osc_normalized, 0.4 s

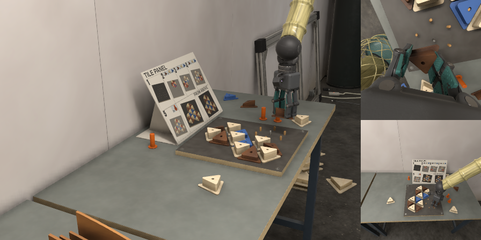R 606 -203 119, -1 1 -100, 44 -90 -1, 47. Base. Camera 1102 1181 625, -7 -93 -35, -100 9 -3

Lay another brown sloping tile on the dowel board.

[0.005, 0.011, 0.000, 0.000, 0.000, 0.000, 0.39, -0.047, 0.000, -0.016]
